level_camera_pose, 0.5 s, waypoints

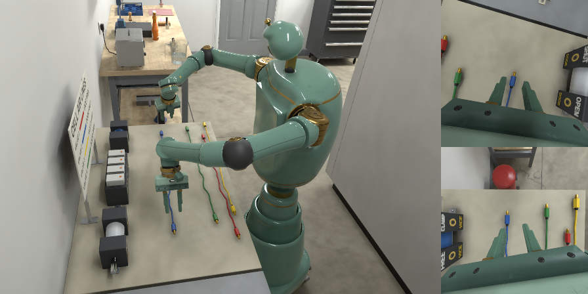R -213 862 1499, -11 93 35, 90 -6 42, 34. L -117 885 898, 9 91 -41, -98 0 -22, 34. Base. Camera 1843, 3 57 82, 100 -5 0
R447716625489593535590494542034 L471721475509591459402500478034 B500500500

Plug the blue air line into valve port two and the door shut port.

R439729629493591542598500518034 L471729475
